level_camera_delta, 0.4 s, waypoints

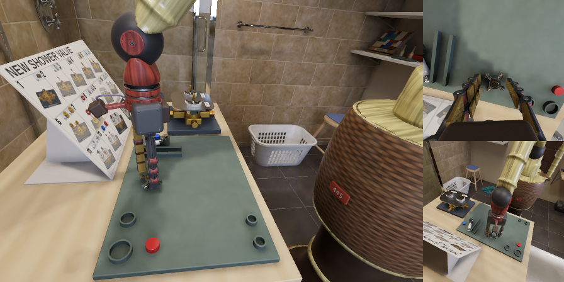R -117 323 387, 0 100 0, 45 0 -90, 57. Camera 372, 4 51 86, 100 -8 0

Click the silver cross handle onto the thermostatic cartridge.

R500504500500500500472
